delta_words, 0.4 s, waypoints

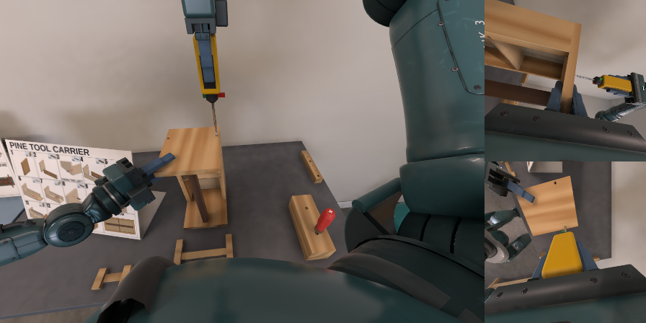R -71 122 398, 0 100 0, -10 0 99, 42. L -178 299 301, 64 0 77, 0 -100 0, 15. Base. Head -26 45. Camera 591, 0 70 71, 100 0 0

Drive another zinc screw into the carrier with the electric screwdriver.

R down 1 close 10 L down 1 tipaway 0 close 15 E500500
